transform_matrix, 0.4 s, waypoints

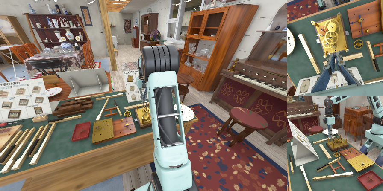R 561 -120 140, 0 -1 -100, 6 100 -1, 6. Base. Camera 2 103 603, 76 -30 -58, -37 -93 0
matrix: -0.998 0.064 -0.001 0.561 0.064 0.998 -0.005 -0.120 0.000 -0.005 -1.000 0.140; gripper: 0.006
base: 0.000 0.000 0.000

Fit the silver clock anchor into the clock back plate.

matrix: -0.998 0.064 0.000 0.561 0.064 0.998 -0.005 -0.120 0.000 -0.005 -1.000 0.128; gripper: 0.000
